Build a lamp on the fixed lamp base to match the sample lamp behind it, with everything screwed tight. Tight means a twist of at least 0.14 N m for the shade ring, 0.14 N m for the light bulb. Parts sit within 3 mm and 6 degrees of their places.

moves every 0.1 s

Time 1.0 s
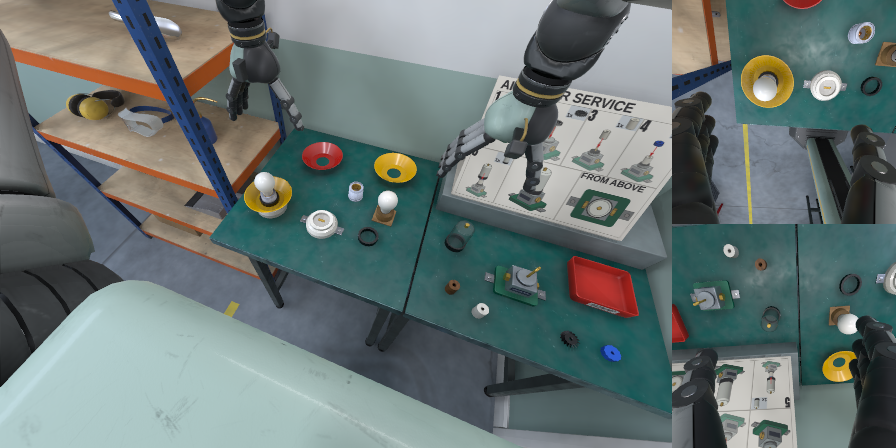C555 R568587339500600500407500537126t500425645i523574647m500574647r477574647e603508274 L463588383500600500593500463126t500576645i523426647m500426647r477426647e415509327

R501499498 L501499498
B504499496
B513496488
B524491477
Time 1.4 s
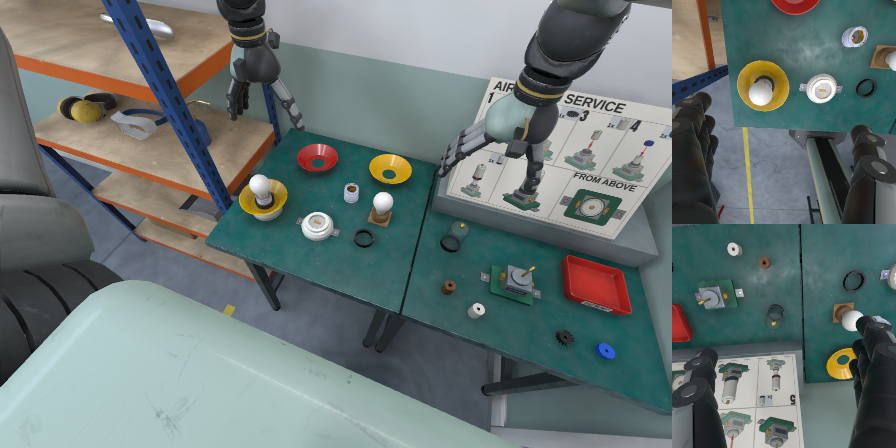C555 R569586339501600500407500537126t500425645i523574647m500574647r477574647e603508276 L463587384501600500593499463126t500576645i523426647m500426647r477426647e415509327

B534487468
B539486463
B540485462
B535487466
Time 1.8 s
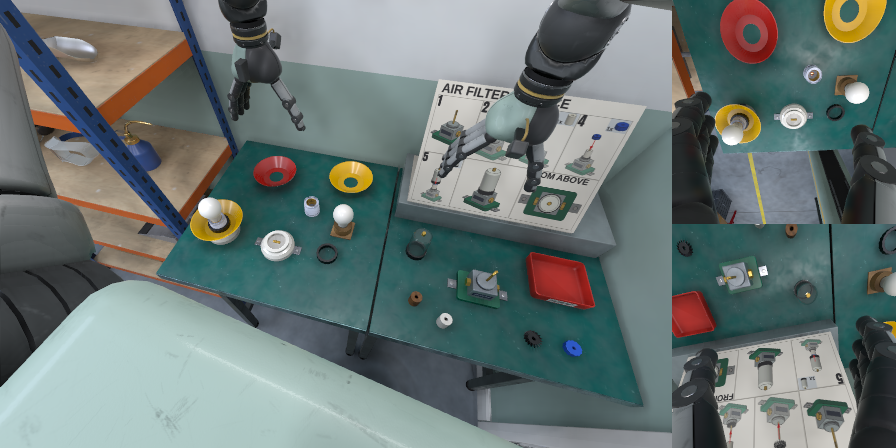C556 R568588339500600499407500537126t500425645i523574647m500574647r477574647e600508273 L463588383500600499593500463126t500576645i523426647m500426647r477426647e412508323

L495496494 B527490473
R496496494 B515495484
hold
hold
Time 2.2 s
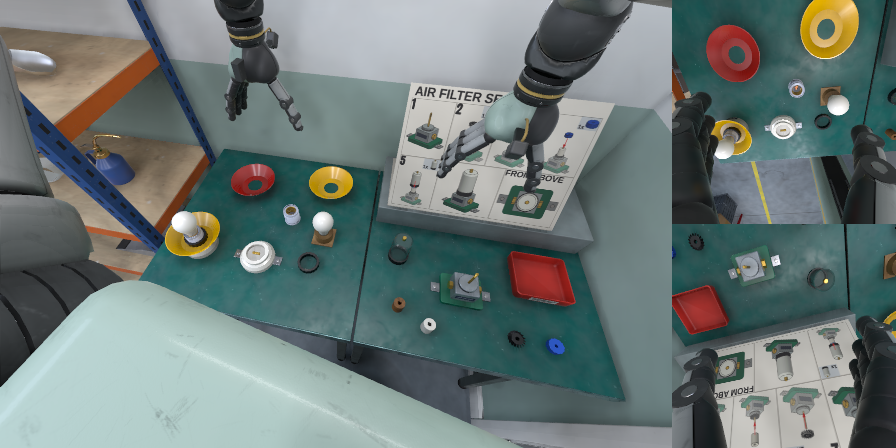C555 R567587338500600500407500537126t500425645i523574647m500574647r477574647e602507274 L462587382500600500593500463126t500576645i523426647m500426647r477426647e413508326

hold
hold
hold
hold
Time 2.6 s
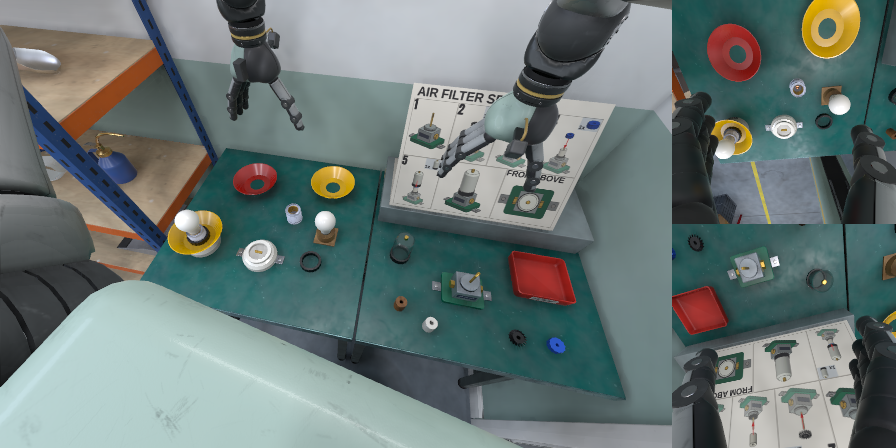C555 R568587339500600500407500537126t500425645i523574647m500574647r477574647e603508274 L463588383500600500593500463126t500576645i523426647m500426647r477426647e415509327

hold
hold
hold
hold
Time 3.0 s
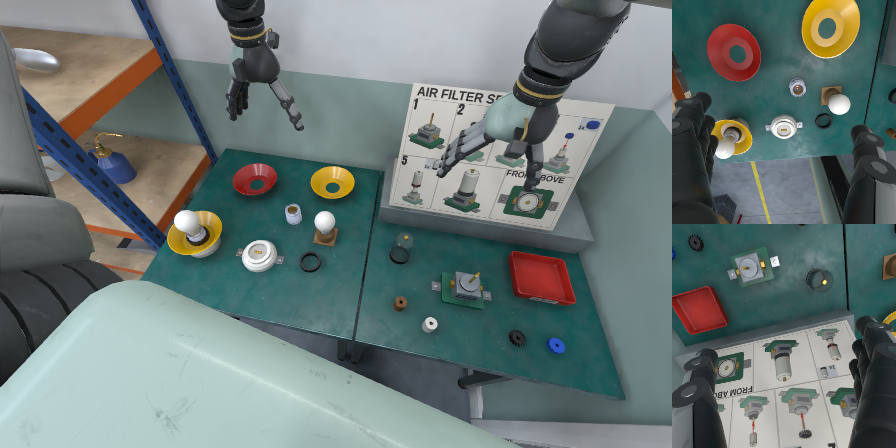C555 R568587339500600500407500537126t500425645i523574647m500574647r477574647e603508275 L462588383500600500593500463126t500576645i523426647m500426647r477426647e415509327

L501502498500499500500t500499500i500501500m500501500r500501500
L502505497500498500500t500498500i500502500m500502500r500502500e503498501
L502508495500496500500t500497501e503496499
L502511494501493500500t500489504i500506502m500506502r500506502e502498499
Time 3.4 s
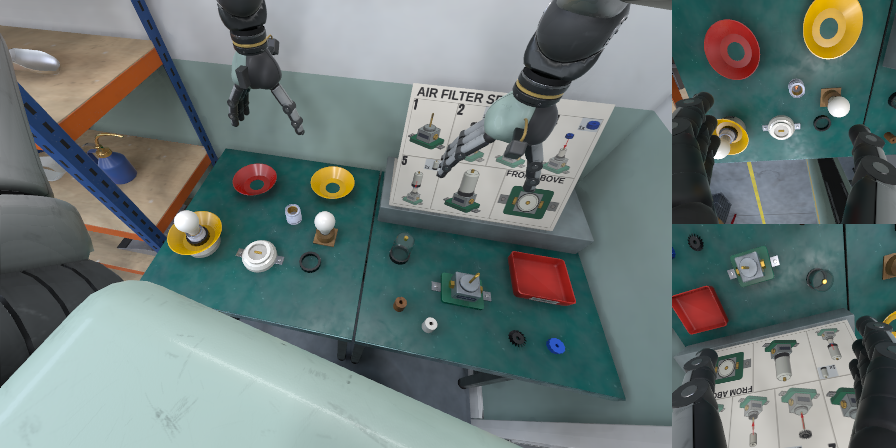C555 R568587339500600500407500537126t500425645i523574647m500574647r477574647e603508274 L463591382500600500594500467126t500573645i523428647m500428647r477428647e415508327

L502516493501491500500t500498500i500502500m500502500r500502500
L503519492500490500500t500496499i500504500m500504500r500504500
L504522492500489500500t500495498
L504524492500488500500t500498498i500504499m500504499r500504499
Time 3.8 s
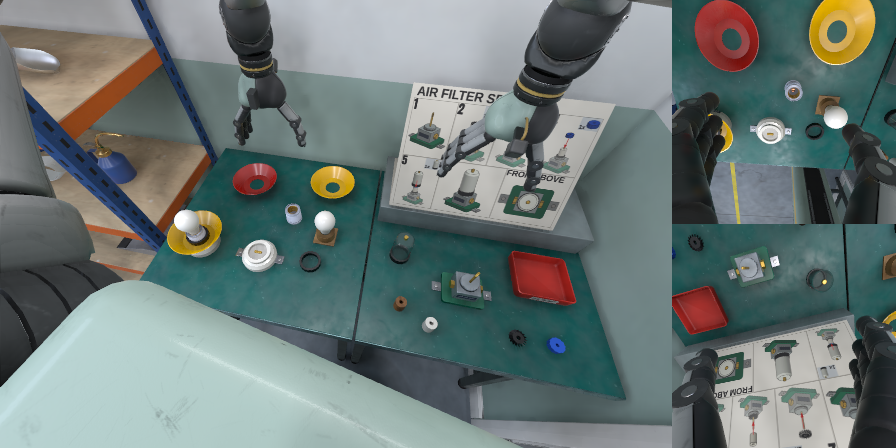C555 R568587339500600500407500537126t500425645i523574647m500574647r477574647e603508274 L464600379500600500599500483116t500566646i523433647m500433647r477433647e413511328

L504527491500488500500t500496499i500507499m500507499r500506499
L503529490500487500500t500494500i500509500m500509500r500509500
L504530489501487500500t500491500i500510500m500510500r500510500
L505530489501487500500t500492500i500505500m500505500r500505500
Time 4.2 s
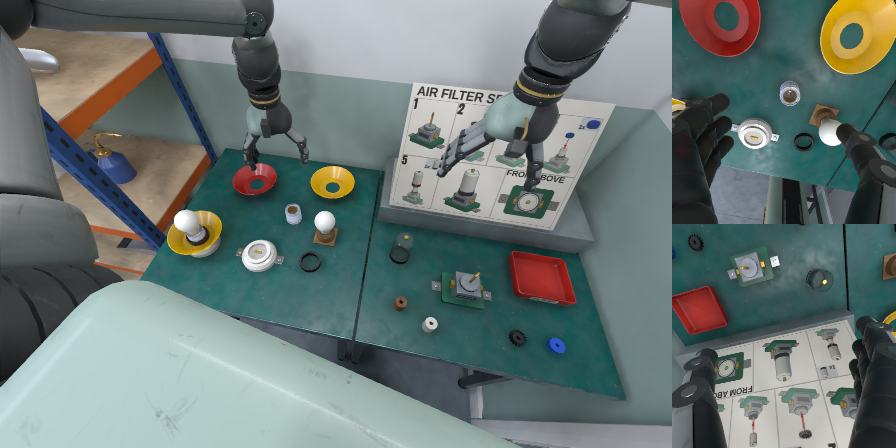C555 R568587339500600500407500537126t500425645i523574647m500574647r477574647e603508274 L466614375500600500600500503098t500560645i523444647m500444647r477443647e412518330

L505531489500487500500t500493500i500506500m500506500r500506500e503513507
L505531489500488500500t500494500i500506500m500506500r500506500
L504531490500489500500t500493500i500508500m500508500r500509500
L503529491500489499500t500492500r500505500e499524506
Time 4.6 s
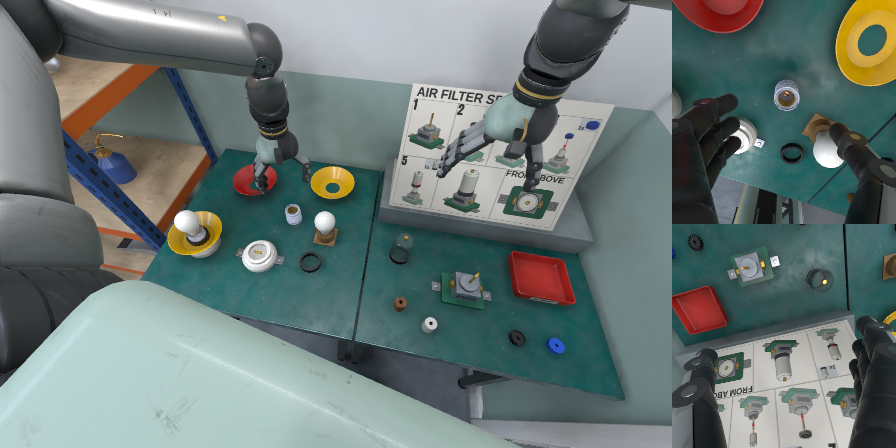C555 R568587339500600500407500537126t500425645i523574647m500574647r477574647e603508275 L467628372499600500598501521084t500552645i523451647m500451647r477451647e412524333

L503527492501491499500t500492500i500505500m500505500r500505500
L502525494501493500500t500493500i500505500m500505500r500505500
L502521496500495500500t500494500i500505500m500505500r500505500
L502519497500497500500t500500499i500505500m500505500r500505500
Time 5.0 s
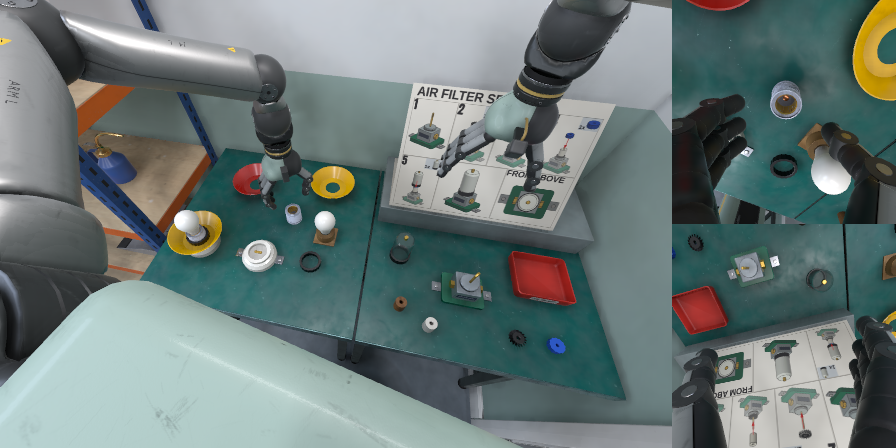C555 R568587339500600500407500537126t500425645i523574647m500574647r477574647e603508274 L468639370500600500595500530071t500545645i523456647m500456647r477456647e412532335

L501518498t500499500
L500517499t500499500e502515503
L500516499t500499500
L500516499t500493500i500504500m500504500r500504500e502515503
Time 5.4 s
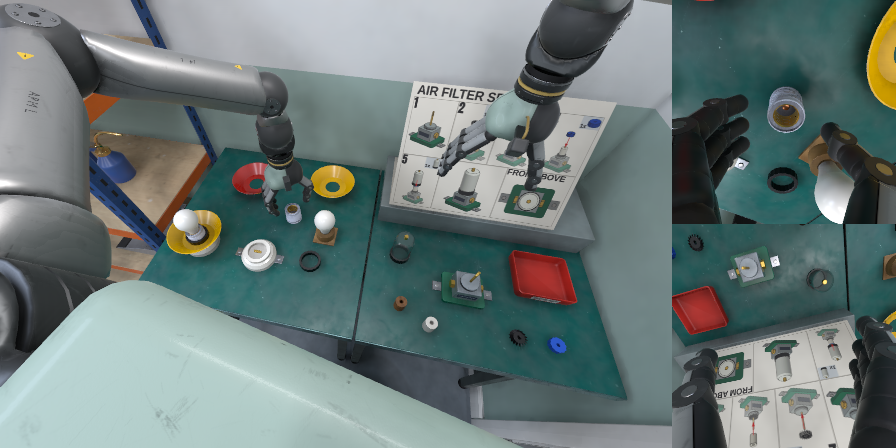C555 R568586339500600500407500537126t500425645i523574647m500574647r477574647e603507274 L468646370500600500595500531068t500545645i523459647m500459647r477459647e413537336

L500515499t500499500i500501500m500501500r500501500
L500514499t500498500i500501500m500501500r500501500
L500513498i500498500m500498500r500499500
L500510499
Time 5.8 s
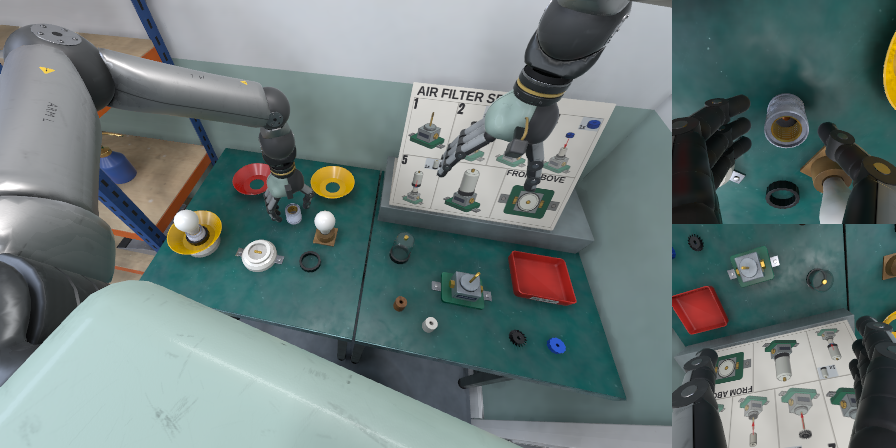C555 R568587339500600500407500537126t500425645i523574647m500574647r477574647e603508274 L468653370500600500595500531065t500542645i523460647m500460647r477460647e414542337

L500507499i500499500m500499500
L500504499r500499500
hold
L501500499
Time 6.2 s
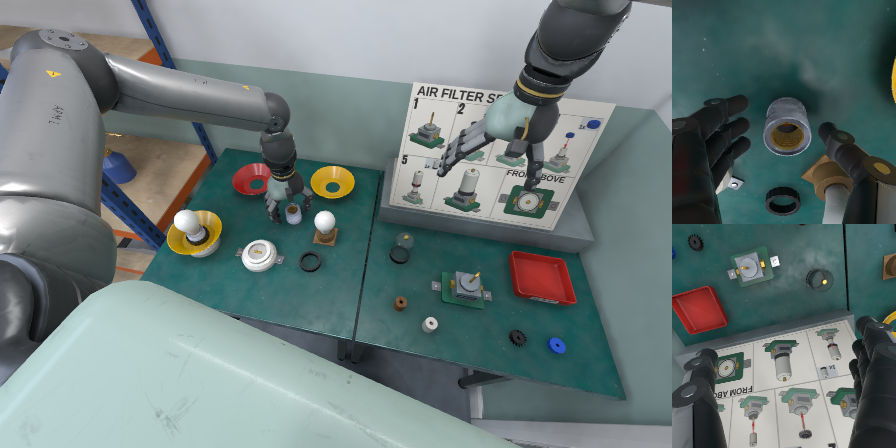C555 R568587339500600500407500537126t500425645i523574647m500574647r477574647e603508274 L468655370500600500595500531065t500542645i523459647m500459647r477459647e415543337

hold
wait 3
L500498498
L501497497
hold
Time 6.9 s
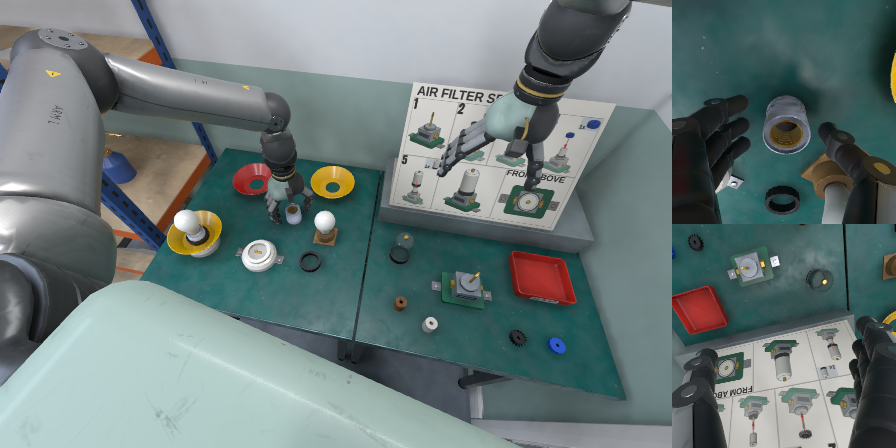C555 R568587339500600500407500537126t500425645i523574647m500574647r477574647e603508274 L468655369500600500595500531065t500542645i523459647m500459647r477459647e415543337

hold
L500499499
hold
Lt500497500i500503500m500503500r500504500
L500500500t500495500i500505500m500505500r500505500
Lt500492500i500508500m500508500r500508500
Lt500490500i500510500m500510500r500509500
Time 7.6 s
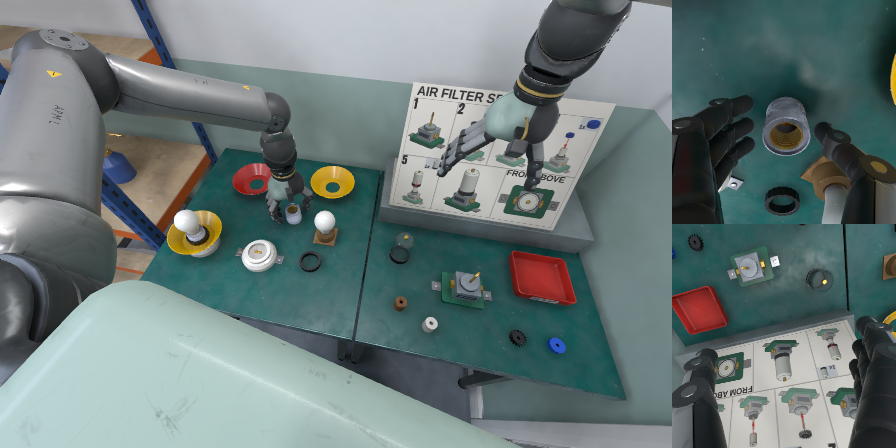C555 R568587339500600500407500537126t500425645i523574647m500574647r477574647e603508274 L468655370500600500595500531054t500537645i523465647m500465647r477465647e415543337

L501499499t500489500i500511500m500511500r500511500
Lt500495500i500503500m500503500r500503500
Lt500492498i500504499m500504499r500504499
Lt500483495i500508498m500509498r500508498
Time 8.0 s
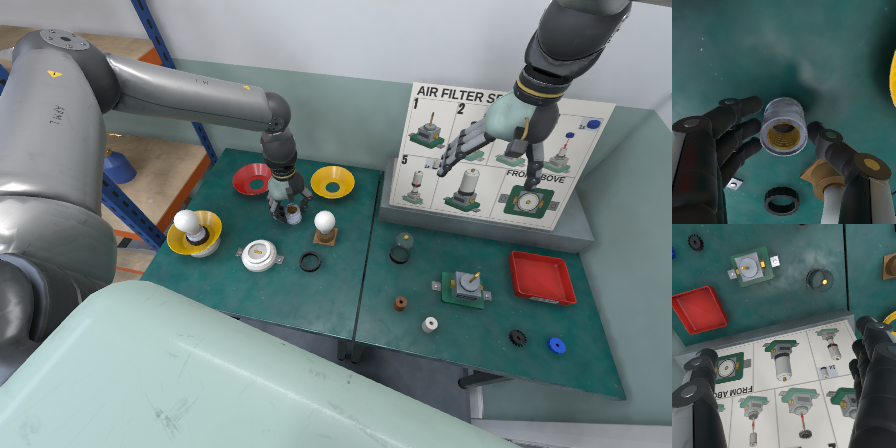C555 R568587339500600500407500537126t500425645i523574647m500574647r477574647e603508274 L468655370500600500595500531040t500529645i523472646m500471647r477472646e415543337

Lt500474491i500514497m500514497r500514497
Lt500476491i500512497m500516496r500512497
Lt500478491i500510497m500523494r500511497
Lt500478492i500506499m500525493r500512497
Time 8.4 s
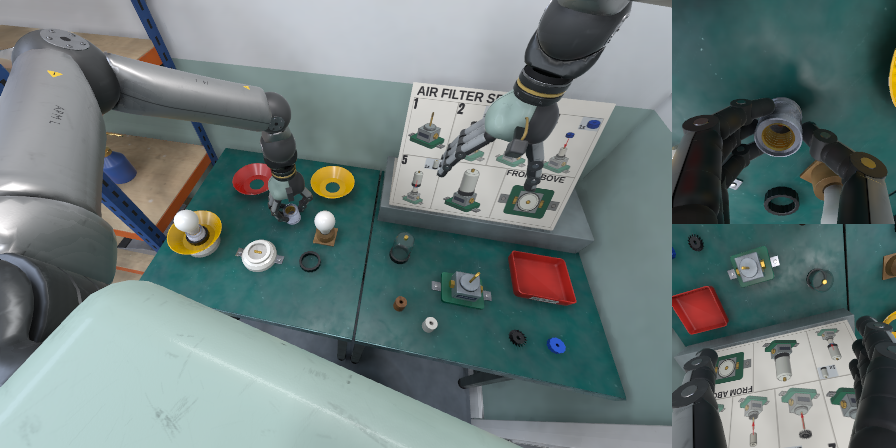C555 R568587339500600500407500537126t500425645i523574647m500574647r477574647e603508274 L468655370500600500595500531037t500524643i523483644m500469647r477478645e415543337

hold
hold
L500496499
L500493499
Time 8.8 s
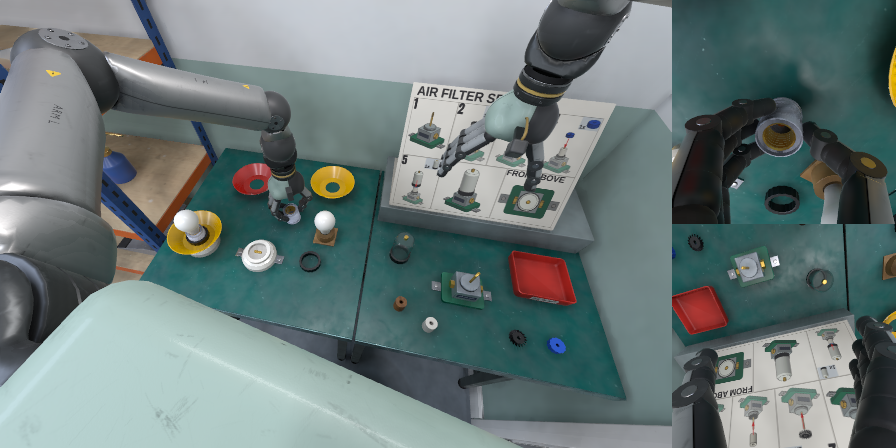C555 R568587339500600500407500537126t500425645i523574647m500574647r477574647e603508274 L468654370500600500595500531037t500524644i523484645m500470647r477479645e415543337

L501489499
L500486499
L500485498
L500486497
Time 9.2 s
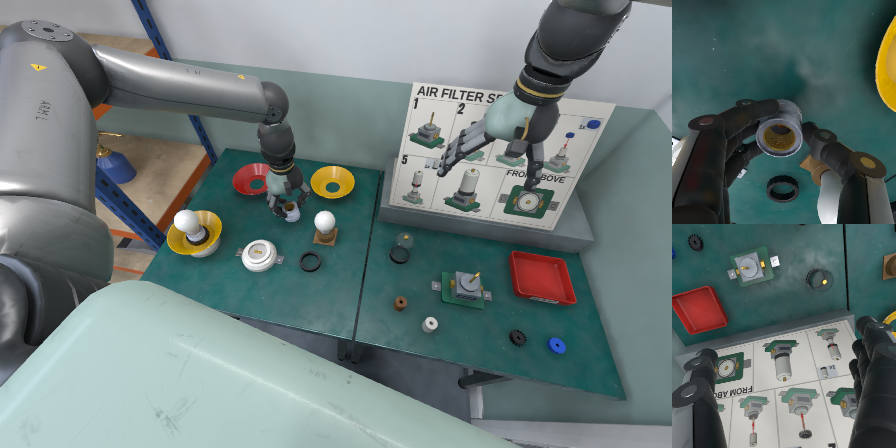C555 R568587339500600500407500537126t500425645i523574647m500574647r477574647e603508274 L468649370500600500595500531035t500524644i523487644m500471647r477477646e413541336

L499486496499499501500t500481493m500521494
L496486493t500486496i500497501m500517496r500510497
L493486488499499501500
L491486484499498501500
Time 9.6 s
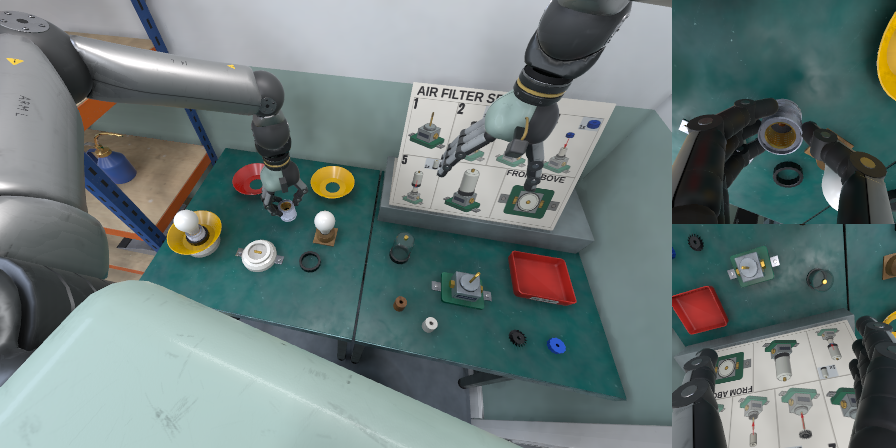C555 R568587339500600500407500537126t500425645i523574647m500574647r477574647e603508274 L466643366499600499595502532036t500525644i523485644m500471647r477477646e410538335

L490488480499497501500i500499500
L489489479499497501500
L488492479499497501500
L488495479499497501500e489497493
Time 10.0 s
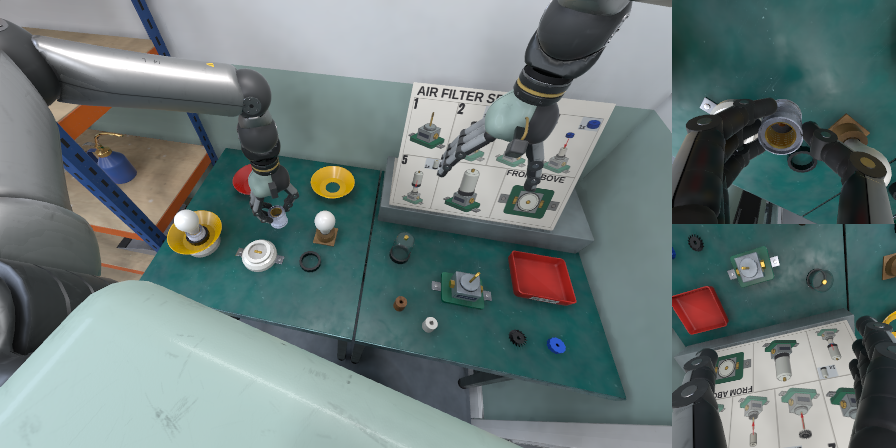C555 R568587339500600500407500537126t500425645i523574647m500574647r477574647e603508274 L461640358498600497593503537036t500525644i523485644m500471647r477477646e403537331

L489498478499497502500
L489500478499496502500
L488501477499496501500
L487501476499496501500
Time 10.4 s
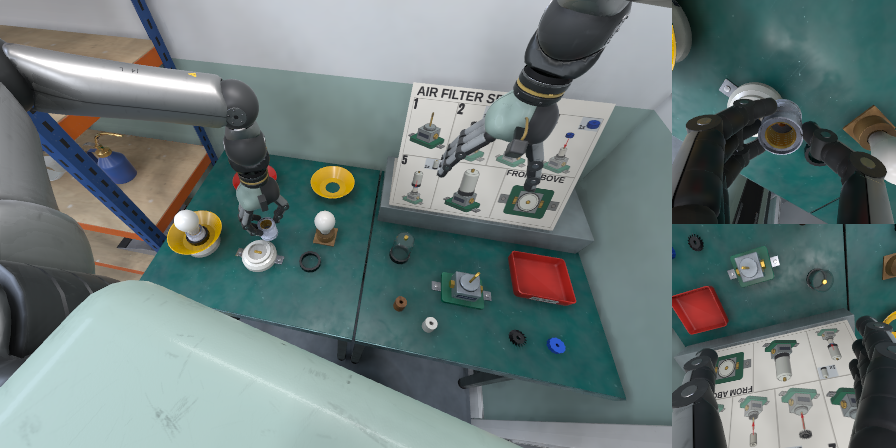C555 R568587339500600500407500537126t500425645i523574647m500574647r477574647e603508274 L455640348496600496591505542036t500525644i523485644m500471647r477477646e397537327

L487502477499496501500
L488503480499496501500
L491503485499497501500
L494503489
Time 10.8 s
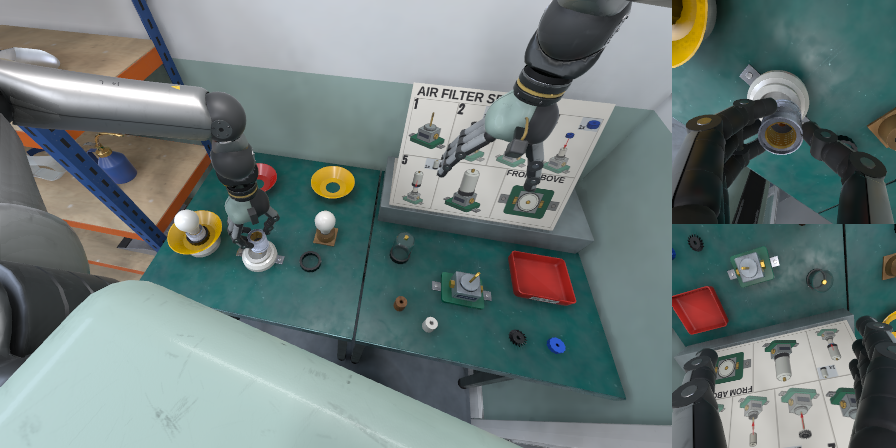C555 R568587339500600500407500537126t500425645i523574647m500574647r477574647e603508275 L450642341495600495588507546036t500525644i523485644m500471647r477477646e392540323

L497504492500499500500
L499505495
L499507497
L500507498
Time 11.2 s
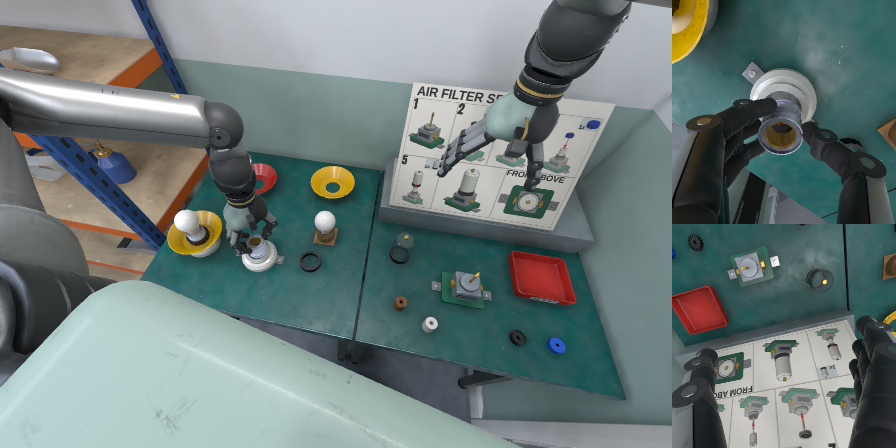C555 R568587339500600500407500537126t500425645i523574647m500574647r477574647e603508275 L449645339495600495588507547036t500525644i523485644m500471647r477477646e391541323

L500505498
L500503498
Lt500486496r500511496
hold
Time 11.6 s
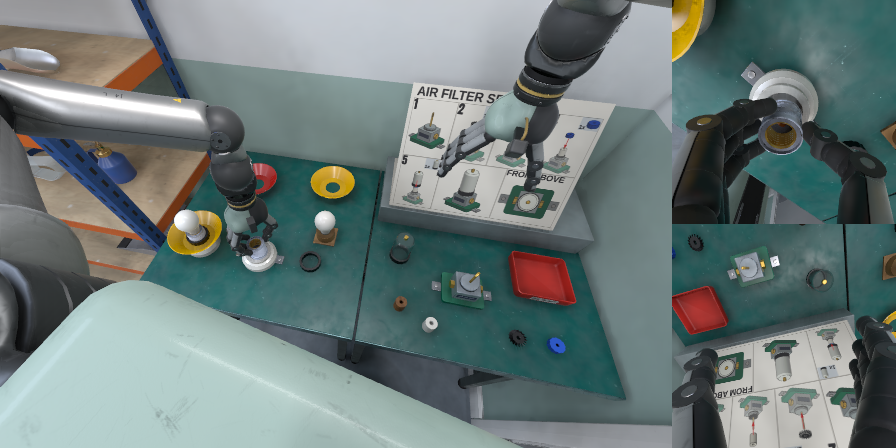C555 R568587339500600500407500537126t500425645i523574647m500574647r477574647e603508275 L449646339495600495588507547036t500525645i523485644m500472647r477477646e391542323

hold
L500498499501500500500
L500498499502500500500
L499498499503500501500
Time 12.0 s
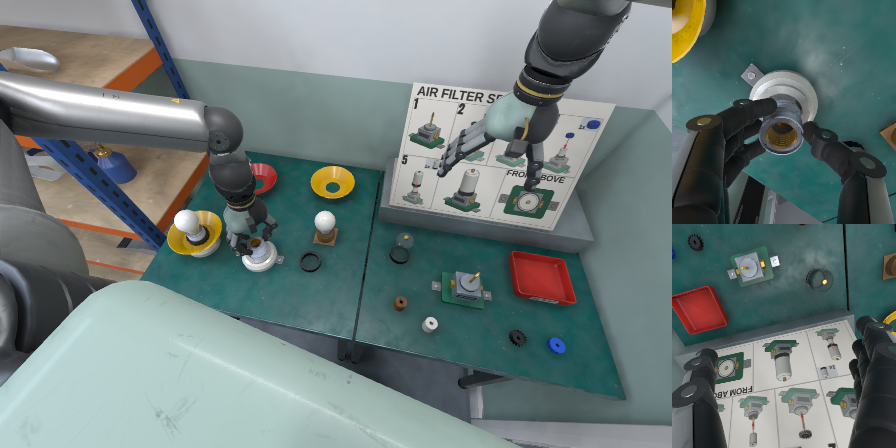C555 R568587339500600500407500537126t500425645i523574647m500574647r477574647e603508275 L449646339495600497588506547036t500525645i523485644m500472647r477478646e390542322

L499498499503500501500
L499498499502500500500
L499498499502500500500
L499499499502500500500
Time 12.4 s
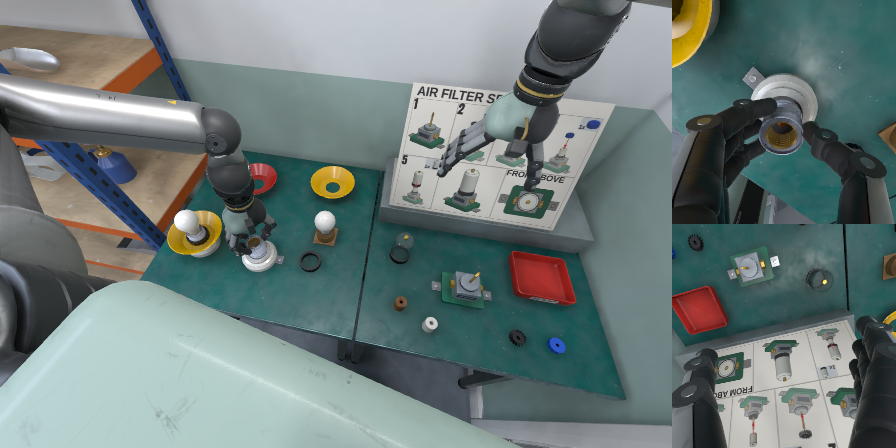C555 R568587339500600500407500537126t500425645i523574647m500574647r477574647e603508275 L449646339495600500588505547036t500526645i523485644m500472647r477478646e390542322

L499499499502500500500
hold
hold
hold
L501499498501500500500
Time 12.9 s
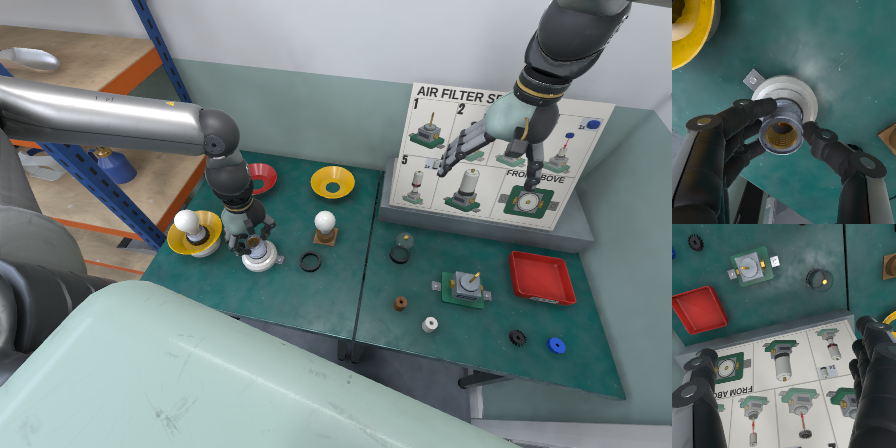C555 R568587339500600500407500537126t500425645i523574647m500574647r477574647e603508275 L448646339495600501588504547036t500526645i523485644m500472647r477478646e389542321

hold
L500500498502500500500e501497501
hold
L501501498
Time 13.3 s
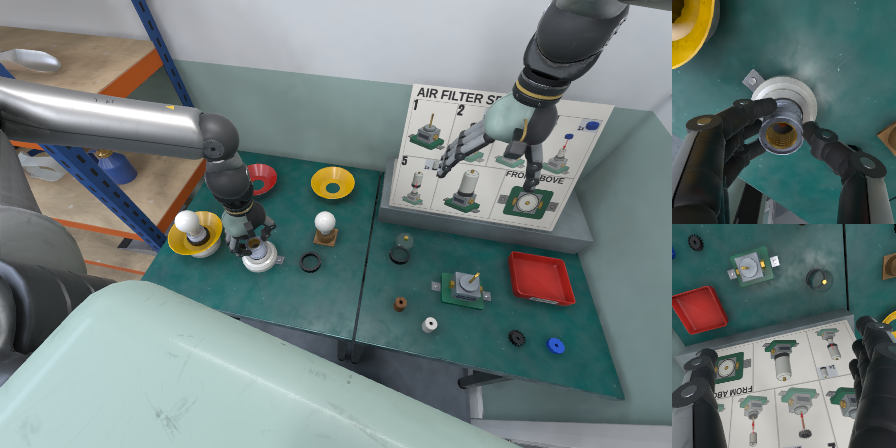C555 R568587339500600500407500537126t500425645i523574647m500574647r477574647e603508275 L448647339495600503588503547036t500526645i523485644m500472647r477478646e389542321

L501502498
L500501499
L500501499
L500502498t500483495i500501500
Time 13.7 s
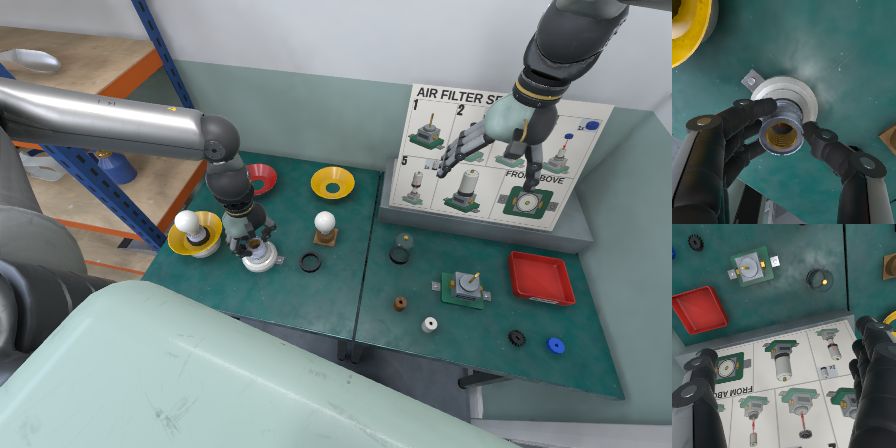C555 R568587339500600500407500537126t500425645i523574647m500574647r477574647e603508275 L448647339495600503588503547036t500526645i523485644m500472647r477478645e389542321

L500503498t500481493i500502499m500517494r500512496
L500504498t500478492i500503499m500519494r500513496
L500505499t500477491r500514495
L500506499t500478492i500502499m500520494
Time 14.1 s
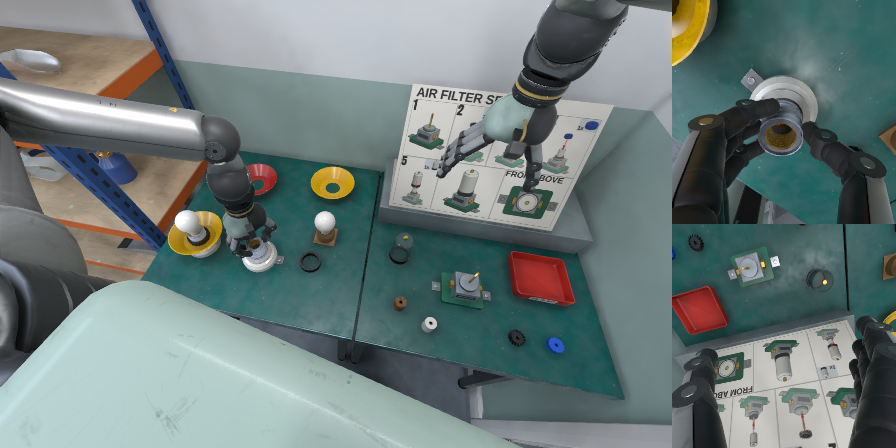C555 R568587339500600500407500537126t500425645i523574647m500574647r477574647e603508275 L448648339495600504588503547035t500524644i523487643m500472646r477477645e389543322

L500507498
L499507498
L499508499t500476490m500518496r500512497
hold
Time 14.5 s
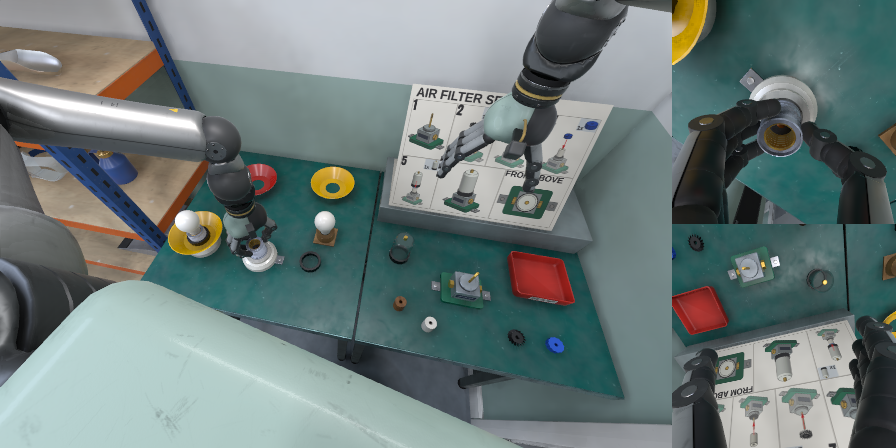C555 R568587339500600500407500537126t500425645i523574647m500574647r477574647e603508276 L449648340495600503588503547035t500523643i523488643m500471646r477476645e389543322

hold
hold
hold
L498506499
L498504499
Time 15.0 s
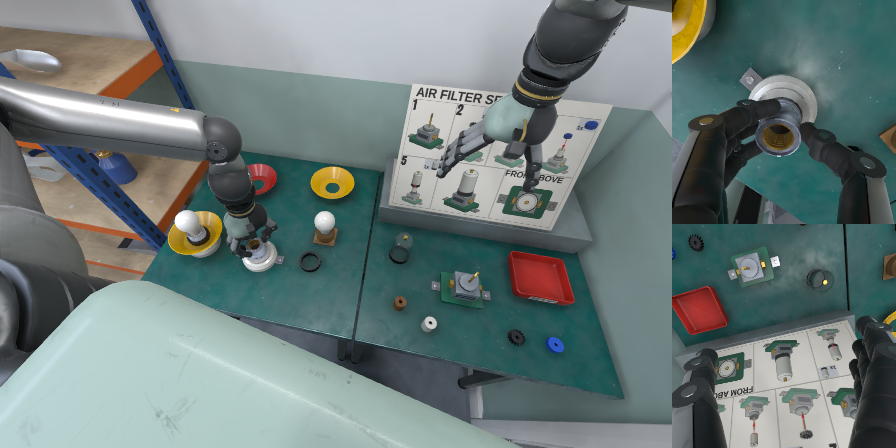C555 R568587339500600500407500537126t500425645i523574647m500574647r477574647e603508276 L449648340495600503588503547035t500522643i523488643m500470647r477475645e389543322

L498503499501498500500
L498502499501496500500
L498501499500492499500
L499501499500489499500
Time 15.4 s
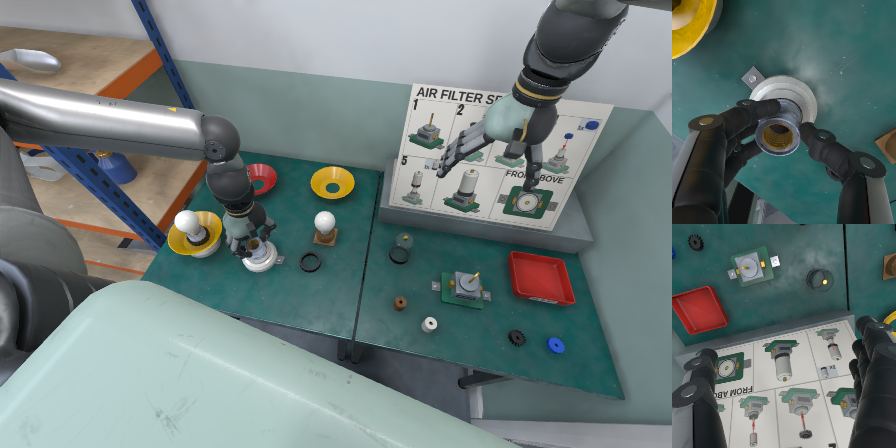C555 R568587339500600500407500537126t500425645i523574647m500574647r477574647e603508275 L448648339495600503583502555035t500522643i523488643m500469647r477475646e389543321

L499501498500488500500
L499501498500487501500
L499501498500486500500t500479492
L499501498500486500500
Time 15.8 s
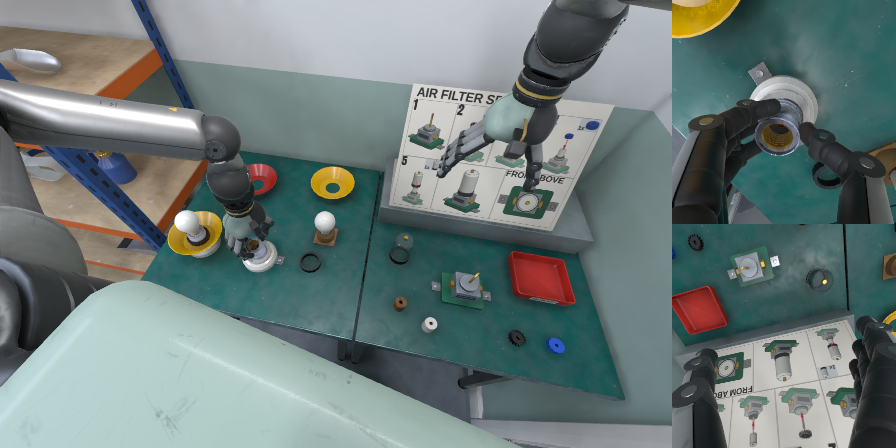C555 R568587339500600500407500537126t500425645i523574647m500574647r477574647e603508275 L448648339495600502571502570035t500522643i523488643m500469647r477475646e389543321

L499501498500486500500
L500500498500486500500
L500499499500487500500
L500499499500489500500t500482493i500499500m500520495
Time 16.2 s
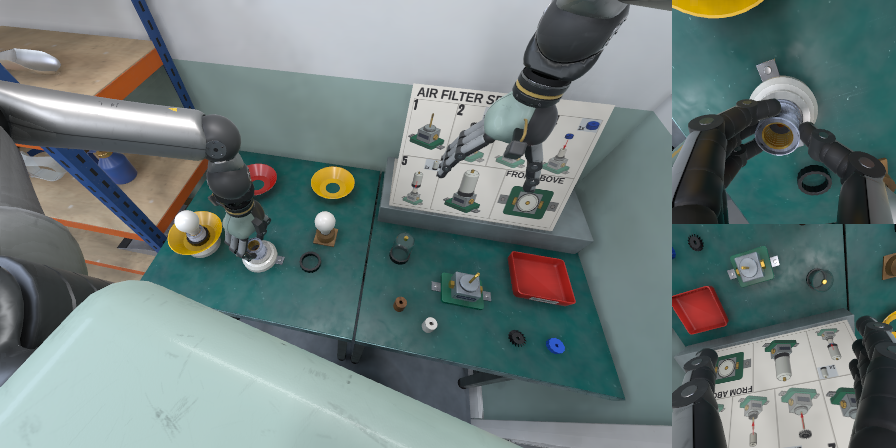C555 R568587339500600500407500537126t500425645i523574647m500574647r477574647e603508275 L448648339494600501556502583035t500522643i523488643m500469647r477474646e389544321

Lt500486495i500497501m500517496r500512497
Lt500483494i500498501m500519496r500513497
Lt500480492i500501500m500520495r500515496
Lt500479491
Lm500520495
L501499499499500501500
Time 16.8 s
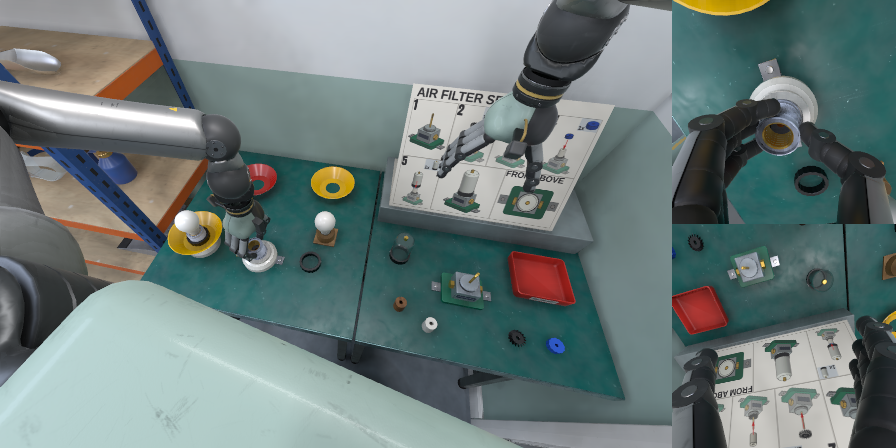C555 R568587339500600500407500537126t500425645i523574647m500574647r477574647e603508275 L448648339494600501554503584035t500522643i523488643m500469647r477475646e389544321

L501499500498503501500r500515496e507496506
L501500501497504500500
L501500501498504500500
L501501500
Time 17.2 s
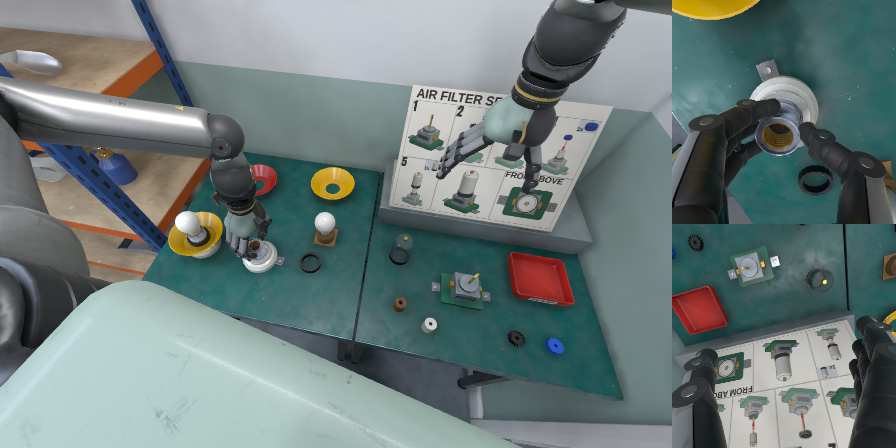C555 R568588339500600500407500537126t500425645i523574647m500574647r477574647e603508275 L448649340493600497559506581035t500522643i523488643m500469647r477475646e391544323

L500501500t500482493i500499500m500519495r500514496
L500502500500500500500t500487496i500497501m500517496r500511497
L500503500
L499503500t500484495i500499501m500518496r500512497
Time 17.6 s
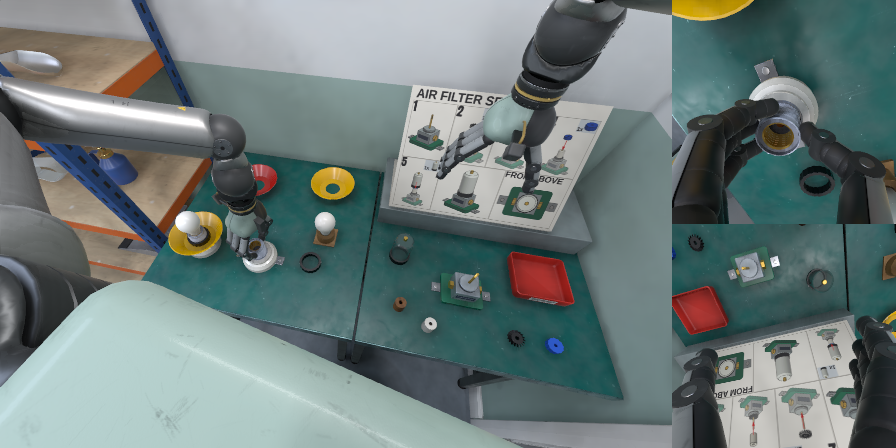C555 R568588339500600500407500537126t500425645i523574647m500574647r477574647e603508275 L448650340493600497560506580035t500523643i523486644m500469647r477475646e391544324

L499504500t500481493i500501500m500519496r500513497
L499505500t500478491i500503499m500520495r500514496
L499505500r500515496
hold
Lt500480492m500521495
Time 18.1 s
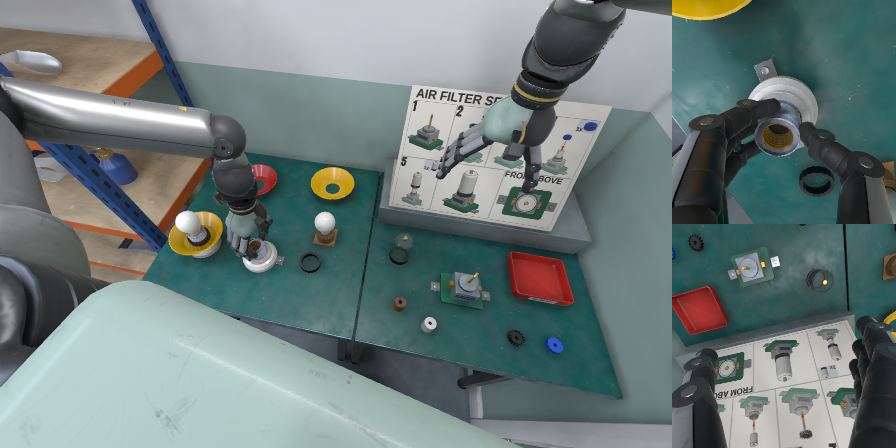C555 R568588339500600500407500537126t500425645i523574647m500574647r477574647e603509276 L448650340493600497560507580035t500522643i523488643m500469647r477475646e391544324

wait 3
L499503499
L499502499
L499500499
L500498498
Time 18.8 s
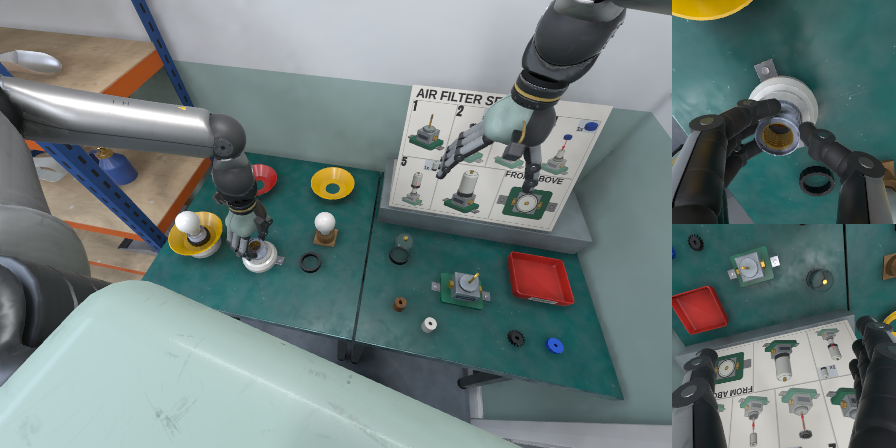C555 R568588339500600500407500537126t500425645i523574647m500574647r477574647e603508275 L448650340493600497560507580035t500522643i523488643m500469647r477475646e391544323

L500496499
L500495499t500482493i500499500m500519495r500514497
L501495499t500480492m500520495r500514496
Lt500479491i500501500r500515496
Li500501500
hold
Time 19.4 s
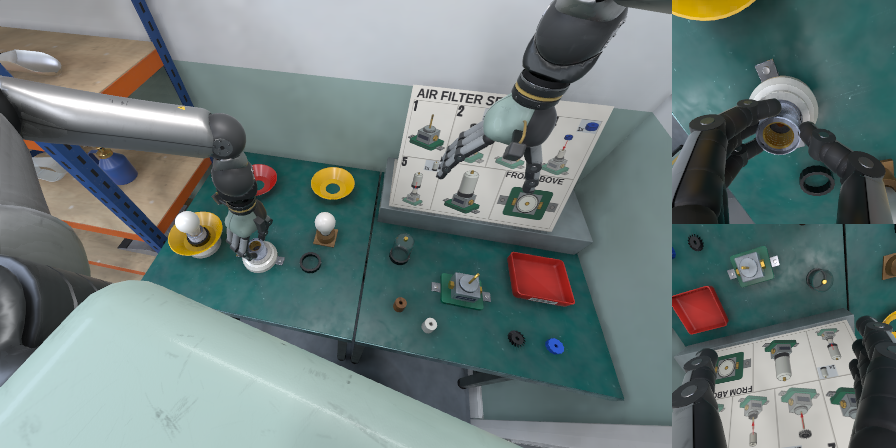C555 R568588339500600500407500537126t500425645i523574647m500574647r477574647e603508274 L448649339493600497559506580035t500522644i523488643m500469647r477475646e391544323

hold
Lt500485495i500495502m500511498r500510498
Lt500505503i500475506m500493502r500491502
Lt500542502i500451505m500461499r500453499
Lt500572487i500431493m500436485r500430486
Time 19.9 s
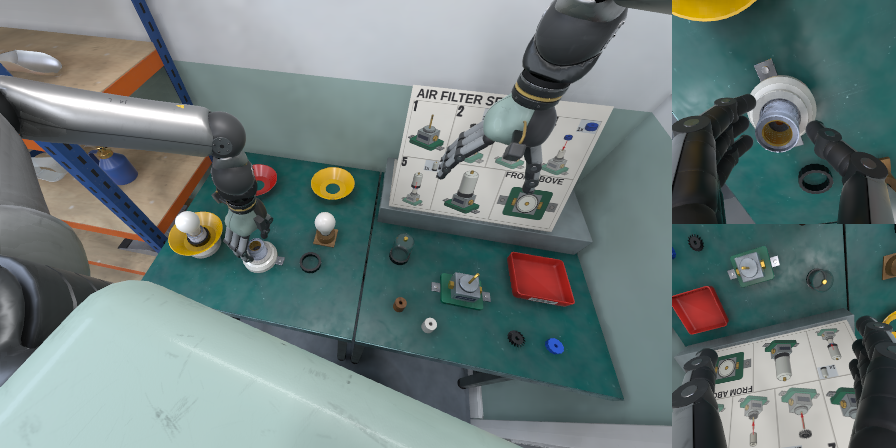C555 R568588339500600500407500537126t500425645i523574647m500574647r477574647e603508275 L448649340493600497559506580077t500541648i523454650m500447650r477448650e391544323

Lt500567482i500439484m500448485r500445485
Lt500545480i500458481
Lt500523485i500477485m500483488r500483488
Lt500512492
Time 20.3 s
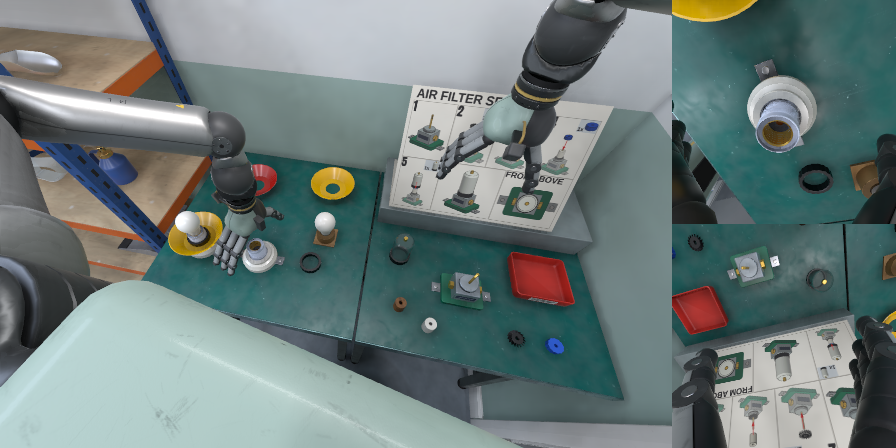C555 R568588339500600500407500537126t500425645i523574647m500574647r477574647e603508275 L448649340493600497559506580126t500596630i523401631m500403632r477402632e391544323

Lt500507494
Lt500505496
L500497498t500502498i500499500m500499500r500499500
L500492499500499500500t500501499i500501500
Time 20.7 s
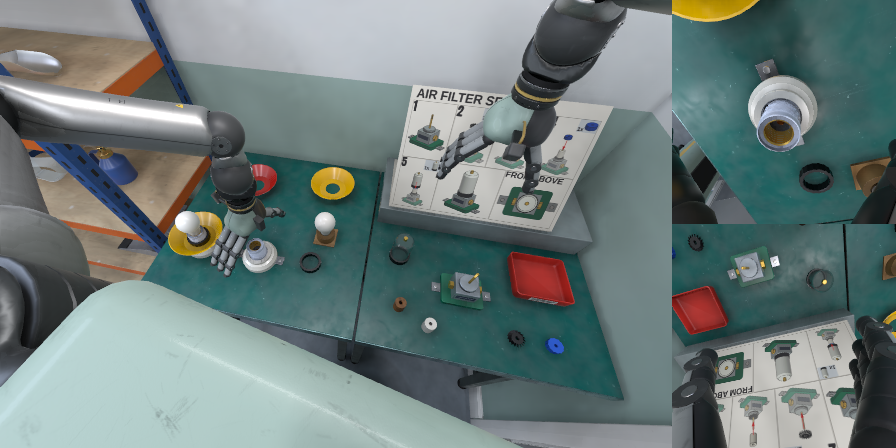C555 R568588339500600500407500537126t500425645i523574647m500574647r477574647e603508275 L448648340493600497559506580126t500602626i523397628m500398629r477397628e391543323

L501486500500498500500t500499500i500502501m500502501r500502501
L502481501501497500500i500502501m500502501
L503479501501496499500m500500499r500501500
L503479502501495499500t500497503i500501501m500499500
